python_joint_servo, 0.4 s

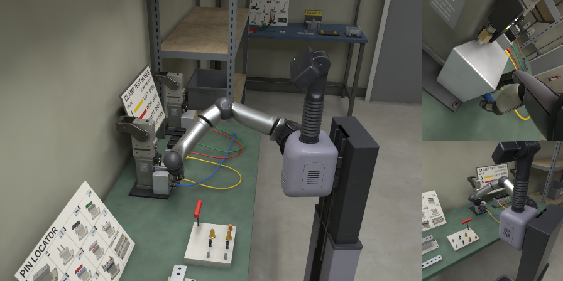R joints 113 21 39 81 101 86 -28, 530 -200 899, 4 -1 -100, -23 -97 0, 25, tips 12 20 104, 20 57 105, 5 57 105, -8 35 51. Torso joints 769. Base. Camera 462 1239 1893, -5 -88 -48, -100 5 1
arm.servo_j([1.975, 0.365, 0.684, 1.421, 1.757, 1.507, -0.492])
arm.gripper.move(0.025)
arm.move_thumb(0.012, 0.020, 0.104)
arm.move_index(0.020, 0.057, 0.105)
arm.move_middle(0.005, 0.057, 0.105)
arm.move_ring(-0.008, 0.035, 0.051)
torso.move(0.769)
base.move(0.000, 0.000, 0.000)

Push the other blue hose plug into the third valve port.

arm.servo_j([2.023, 0.381, 0.689, 1.466, 1.762, 1.526, -0.480])
arm.gripper.move(0.023)
arm.move_thumb(0.012, 0.021, 0.105)
arm.move_index(0.020, 0.058, 0.105)
arm.move_middle(0.006, 0.058, 0.105)
arm.move_ring(-0.008, 0.034, 0.055)
